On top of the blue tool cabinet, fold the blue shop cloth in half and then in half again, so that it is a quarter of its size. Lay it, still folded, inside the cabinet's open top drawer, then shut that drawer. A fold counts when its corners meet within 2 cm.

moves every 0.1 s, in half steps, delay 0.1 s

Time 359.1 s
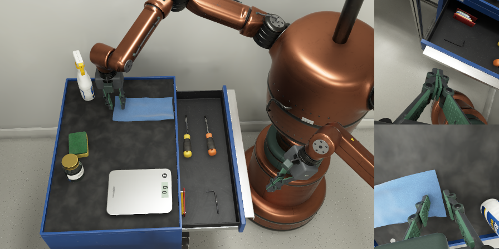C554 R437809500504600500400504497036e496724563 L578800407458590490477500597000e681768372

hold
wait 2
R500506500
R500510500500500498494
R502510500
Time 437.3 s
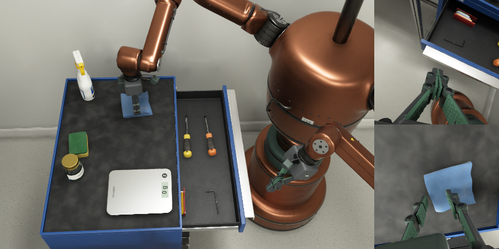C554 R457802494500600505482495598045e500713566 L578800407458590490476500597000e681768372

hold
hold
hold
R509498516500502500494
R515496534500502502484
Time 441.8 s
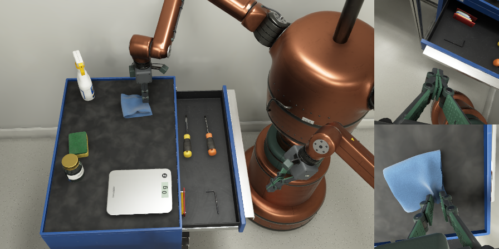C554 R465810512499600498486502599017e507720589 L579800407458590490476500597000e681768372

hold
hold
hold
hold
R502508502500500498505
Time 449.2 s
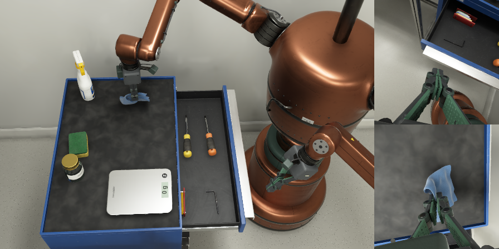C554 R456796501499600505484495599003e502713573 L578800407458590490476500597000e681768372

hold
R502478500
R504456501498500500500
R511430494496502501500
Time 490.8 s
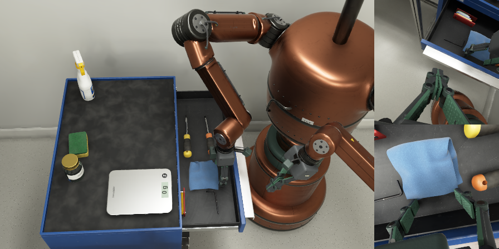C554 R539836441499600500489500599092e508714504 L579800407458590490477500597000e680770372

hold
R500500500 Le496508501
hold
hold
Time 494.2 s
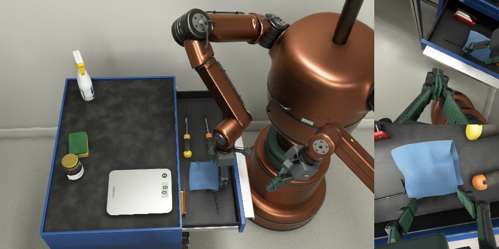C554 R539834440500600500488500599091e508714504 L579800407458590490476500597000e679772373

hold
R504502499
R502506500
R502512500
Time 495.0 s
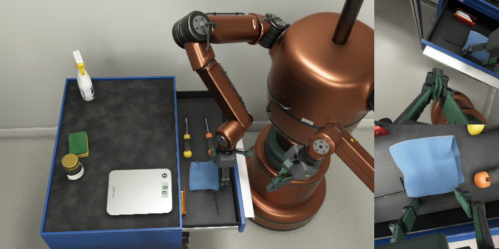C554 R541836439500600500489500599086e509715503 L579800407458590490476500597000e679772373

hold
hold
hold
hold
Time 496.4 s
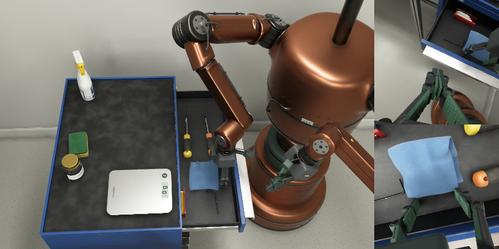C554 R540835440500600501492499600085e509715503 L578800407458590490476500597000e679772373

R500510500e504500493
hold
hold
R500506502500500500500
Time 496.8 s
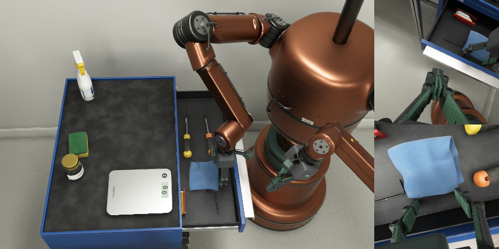C554 R540836439500600501492499600085e509714502 L579800407458590490476500597000e679772373

hold
hold
hold
R499508504500500500504
R499508506500498500507
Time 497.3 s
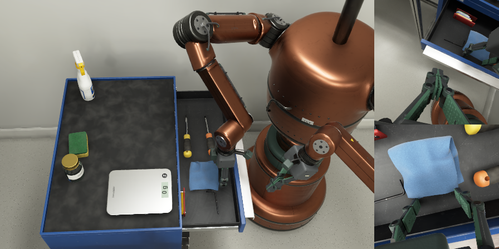C554 R540836439500600501492499600086e510714502 L579800407458590490476500597000e679772373

hold
R499506506500496500504
R497508505
R497506504500496500503
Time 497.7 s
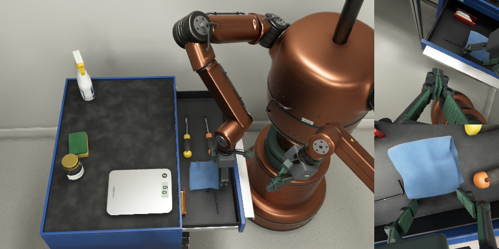C554 R540837440500600501491499600096e509714502 L579800407458590490476500597000e679772373

R497508505500496498500
R497506505500496498503
R497508505500496500500
R497506504502496500500
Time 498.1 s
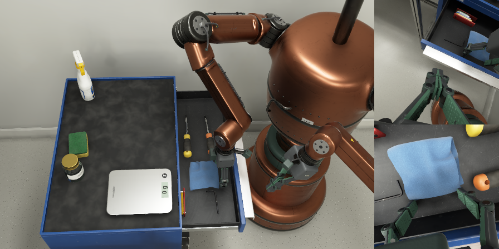C554 R540837440500600501489499599103e509715503 L579800407458590490476500597000e679772373

R499506504
hold
hold
hold
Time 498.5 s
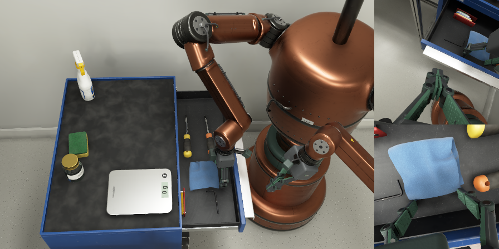C554 R539837440500600501487499599103e509715502 L579800407458590490476500597000e679772373

hold
R499506504500500500503
R499508506500498500506
R498508508
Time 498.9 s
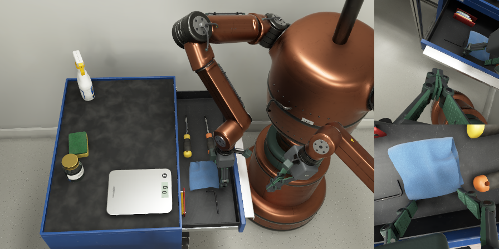C554 R539837441499600501487499599107e509715503 L579800407458590490476500597000e679772373

R499506506
hold
R499506504
hold
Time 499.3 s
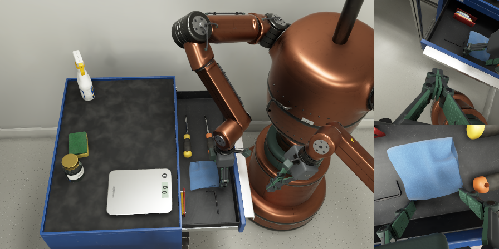C554 R539838441499600501486499599111e508715503 L579800407458590490476500597000e679772373

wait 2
R499502504
R500498502
R500494502
R500492502
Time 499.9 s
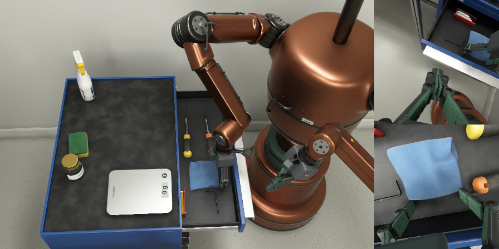C554 R539838441499600501486499599110e508715503 L579800407458590490476500597000e679772373

R500490500
R500490500500500500508
R497486493498500500500
R494484489498502500500
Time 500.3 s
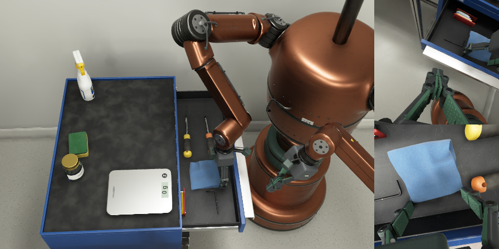C554 R539836441500600501486499599111e508714504 L578800407458590490476500597000e679772373

R494488491
R495494495498502500500
hold
hold
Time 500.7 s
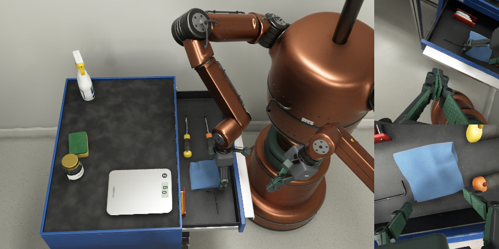C554 R538834440500600500487500599119e508714505 L578800407458590490476500597000e679772373

hold
R500480500
R498456500
R498428500e509460526
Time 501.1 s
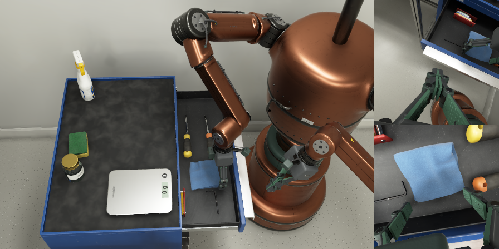C554 R538834440500600500488500599119e508713505 L578800407458590490476500597000e679772373

R498410502e511452533
R495400505e512448539
R496396511502500500493
R496398528
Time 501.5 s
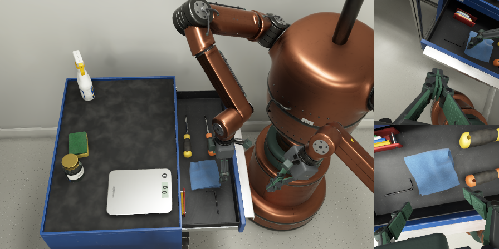C554 R537820440500600499488501599119e509706511 L578800407458590490477500597000e679772373

R498404547502500498484
R499412565
R498420579500500500487
R498426589e503468605
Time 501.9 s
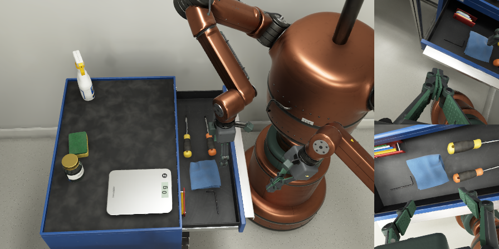C554 R537803446500600499488501599103e510698523 L578800407458590490477500597000e680772373

R499430592502500500487e506472608
R500432588
R499438582504500499493
R499450565
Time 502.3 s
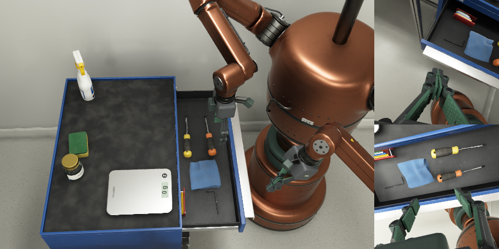C554 R536790461500600499488501599087e510693542 L579800407458590490477500597000e680772373

R500464549
R500480529502500500500
hold
hold
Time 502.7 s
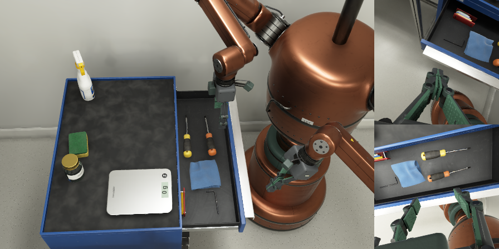C554 R536783471500600499487501599083e510693554 L579800407458590490477500597000e679772373

hold
hold
L498520502
L496542501
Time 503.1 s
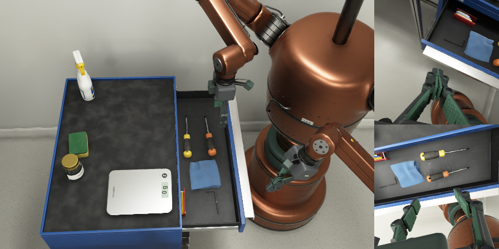C554 R536783471500600500487500599083e510693554 L578800407458590490476500597000e679772373

L492572500
L490590500
L489602502
L489600502
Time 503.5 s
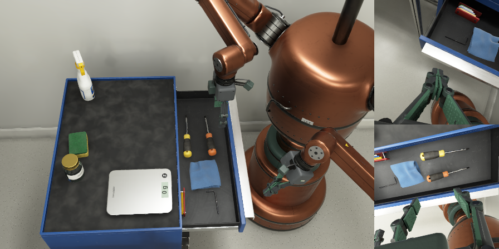C554 R536783471500600500487500599083e510693554 L577810407458590490477500597000e680779374

L485586501
L482566500
L473540501
L467520499
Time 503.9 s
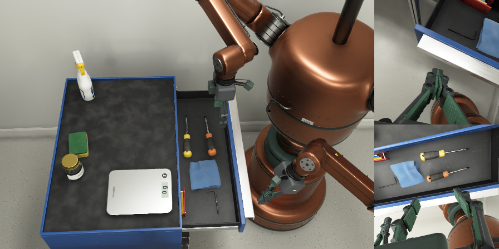C554 R536783471500600500487500599083e510693554 L575826407458590490477500597000e681789377

L464506499
L461502500
L453500498
L439498499
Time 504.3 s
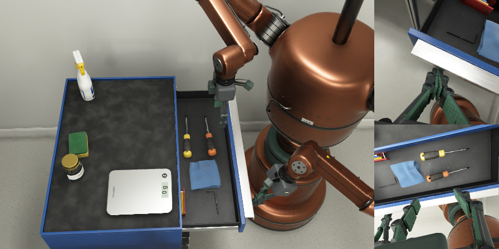C554 R536783471500600500487500599083e510693554 L569828406458590490476500597000e676791378

L425498499
L417496497
L415496497
L416496499
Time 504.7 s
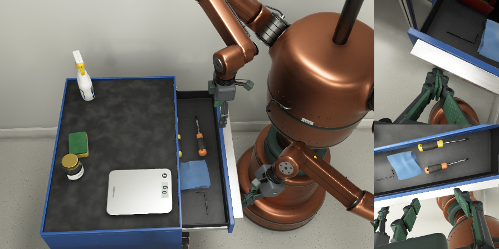C554 R536783471500600500487500599083e510693554 L558829406459591490477500597000e665792379

L416496499
L416496499
L416496499
L421494498
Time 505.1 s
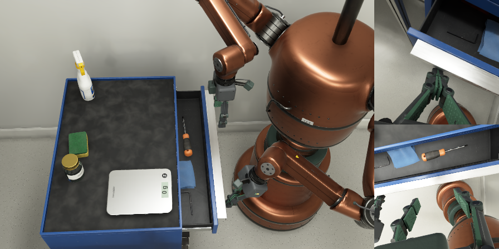C554 R536783471500600500487500599083e510693554 L544829405459591490476500597000e652791381

L431494498
L443496498
L451496500
L455496499
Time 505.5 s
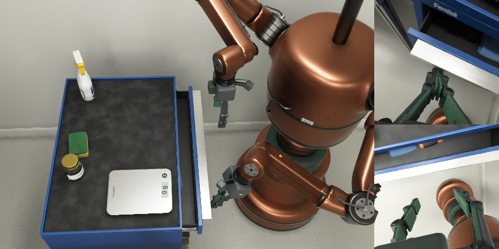C554 R536783471500600500487500599083e510693554 L531829404459591490477500597000e641790384

L455496499
L455496499
L457496499
L463496500
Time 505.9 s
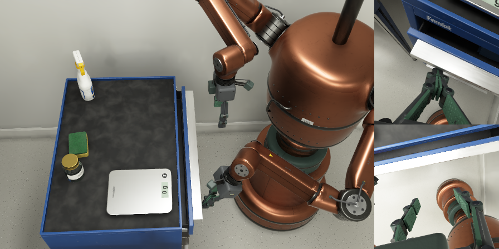C554 R536783471500600500487500599083e510693554 L524829404459591490477500597000e635789386

L476496499
hold
hold
R502498500
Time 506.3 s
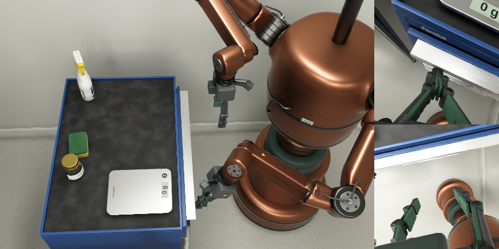C554 R536783471500600500487500599083e510693554 L519829404459590490477500597000e631788388

hold
L500496502
L498496502
L494496501
L490496500
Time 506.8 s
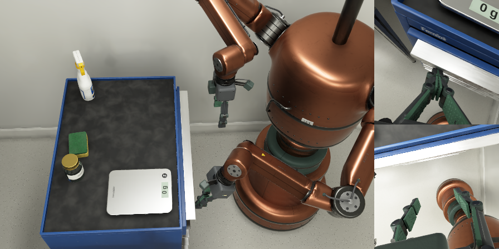C554 R536783471500600500487500599083e510693554 L519829404458590490477500597000e631788388

L488496500
L488498500
L490502500
L490502500
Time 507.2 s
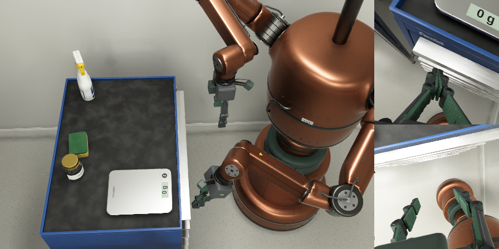C554 R536783471500600500487500599083e510693554 L516828404458590490476500597000e629787389

L487500501
L488500500
L488500500
L486498499
